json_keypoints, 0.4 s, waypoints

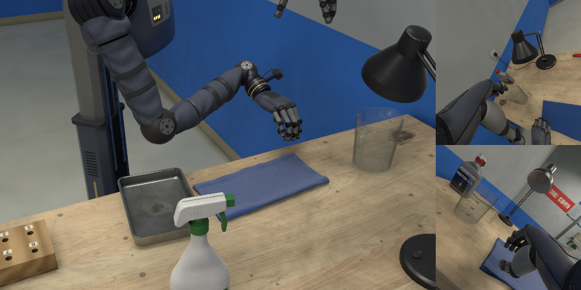R 519 -61 976, 37 -29 -88, 73 -49 47, 26, tips 15 26 124, 21 67 125, 4 67 126, -13 68 122, -28 70 109. L 531 -84 1311, 0 0 -100, -100 0 0, 96, tips 15 12 123, 21 -106 124, 4 -106 125, -13 -107 122, -28 -104 102. Camera 710 -1238 1640, -28 82 -51, 95 32 0
{"right": {"points": [474.6, -25.7, 1081.6, 502.3, -49.1, 964.8, 536.3, -72.0, 986.7], "thumb": [15.0, 25.8, 124.5], "index": [20.8, 67.2, 125.4], "middle": [3.8, 67.4, 125.5], "ring": [-12.5, 67.9, 121.7], "little": [-27.7, 70.1, 109.1]}, "left": {"points": [530.7, -84.3, 1431.3, 472.6, -84.3, 1311.3, 588.6, -84.2, 1311.2], "thumb": [15.0, 12.0, 123.1], "index": [21.1, -105.7, 124.2], "middle": [3.9, -106.2, 125.3], "ring": [-12.6, -106.9, 121.5], "little": [-28.2, -104.4, 102.2]}}

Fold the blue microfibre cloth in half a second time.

{"right": {"points": [505.1, -67.4, 1095.7, 518.3, -76.1, 974.5, 562.2, -84.0, 988.9], "thumb": [15.1, 25.4, 124.5], "index": [21.3, 68.0, 125.9], "middle": [3.8, 67.8, 125.4], "ring": [-12.5, 67.5, 121.6], "little": [-27.9, 69.5, 109.4]}, "left": {"points": [530.2, -84.1, 1431.5, 472.2, -84.1, 1311.5, 588.2, -84.1, 1311.5]}}
